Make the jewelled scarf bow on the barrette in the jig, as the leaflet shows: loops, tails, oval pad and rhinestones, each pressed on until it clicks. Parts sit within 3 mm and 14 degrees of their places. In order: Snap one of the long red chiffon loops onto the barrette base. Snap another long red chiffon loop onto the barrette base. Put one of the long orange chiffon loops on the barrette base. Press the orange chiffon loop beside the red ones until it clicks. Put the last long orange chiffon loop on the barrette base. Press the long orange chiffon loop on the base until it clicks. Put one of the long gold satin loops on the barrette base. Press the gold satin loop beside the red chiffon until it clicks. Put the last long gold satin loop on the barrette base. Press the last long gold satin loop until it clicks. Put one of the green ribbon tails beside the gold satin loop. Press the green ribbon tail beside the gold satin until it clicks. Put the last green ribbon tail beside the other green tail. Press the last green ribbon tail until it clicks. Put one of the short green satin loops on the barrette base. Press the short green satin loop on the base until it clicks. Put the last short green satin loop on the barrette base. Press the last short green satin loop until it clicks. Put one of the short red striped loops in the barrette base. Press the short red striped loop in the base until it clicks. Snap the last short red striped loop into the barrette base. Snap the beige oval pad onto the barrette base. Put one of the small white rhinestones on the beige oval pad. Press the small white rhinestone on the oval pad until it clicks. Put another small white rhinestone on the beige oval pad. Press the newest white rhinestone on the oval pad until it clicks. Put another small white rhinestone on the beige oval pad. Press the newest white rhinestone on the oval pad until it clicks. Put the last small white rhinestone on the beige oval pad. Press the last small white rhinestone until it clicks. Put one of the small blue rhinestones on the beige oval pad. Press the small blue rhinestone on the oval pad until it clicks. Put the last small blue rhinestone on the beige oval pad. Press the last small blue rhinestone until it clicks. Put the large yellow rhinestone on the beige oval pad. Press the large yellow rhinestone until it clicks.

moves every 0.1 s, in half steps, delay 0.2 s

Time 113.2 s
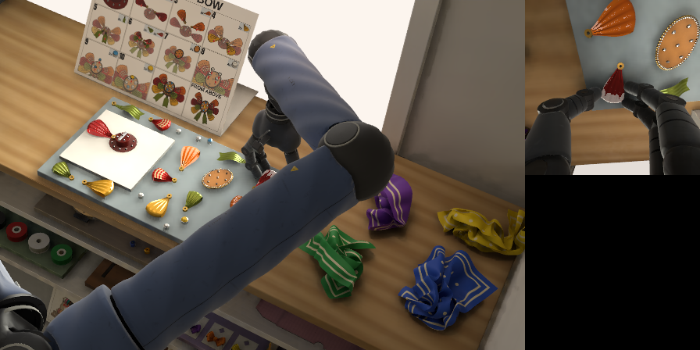C547 R539840579500600501421500561036t500470677i515528678m485528678e558721476

R498498498500500500500t500510497i500495498m500492498
R496496501t500512497i500492498m500491498
R496490501m500491498
R496486501t500510497
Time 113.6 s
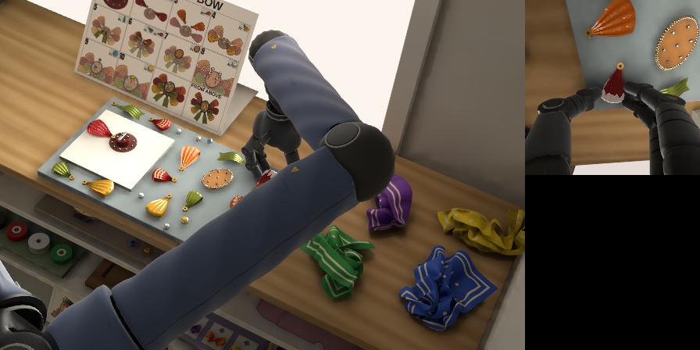C547 R539840579500600501421499561034t500472677i515527678m485528678e558721476

R496484499m500490497
R496482499t500509497
R498480500
R500482500
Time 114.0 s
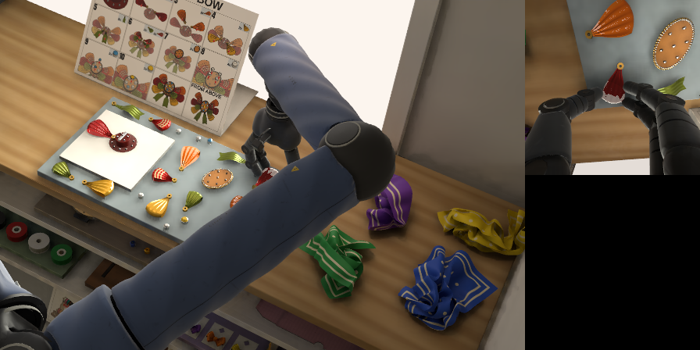C547 R539838579500600501421499561033t500472677i515527678m485528678e558720475

R498486500
R496490501
hold
hold
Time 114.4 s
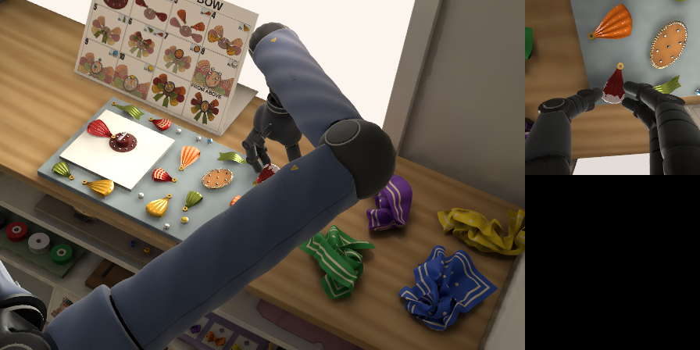C547 R539835579500600501421499561033t500472677i515527678m485528678e558718475

hold
R484494503500508500500
R469488507500516500500e490498512
R449480509500524500500e474476520
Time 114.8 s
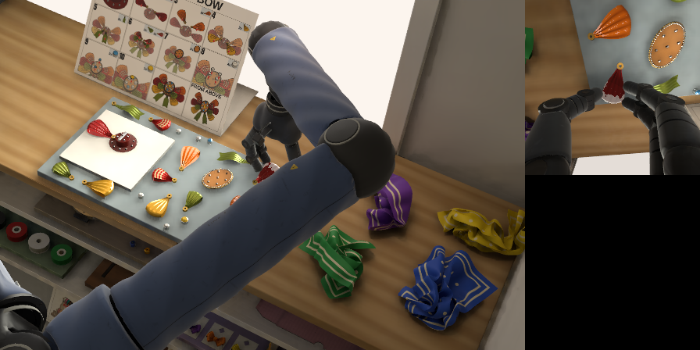C547 R538835579500600501422499563033t500472677i515527678m485528678e557719475

R435474510500532500500e468470523
R427474512500536500500
R427476512500538500500e479496527
R429484512500538500500e469482527
